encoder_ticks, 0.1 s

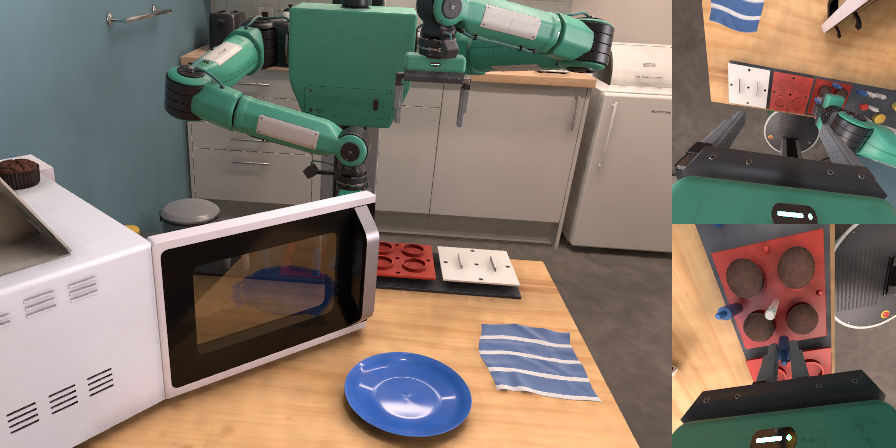R joints 82 13 -101 96 -99 79 -6, 515 37 75, -1 0 -100, -100 -1 1, 17. L joints 103 42 -84 105 -77 101 -115, 548 184 359, 0 0 -100, 0 -100 0, 110. Torso joints 602. Base. Camera 1708 94 634, -91 -6 -41, -9 100 4
2978,2198,902,3142,919,2942,1980,17,3220,2525,1088,3244,1173,3198,740,110,602,0,0,2048

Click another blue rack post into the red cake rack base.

2975,2194,901,3138,916,2940,1981,0,3219,2525,1088,3244,1173,3198,740,110,602,0,0,2048
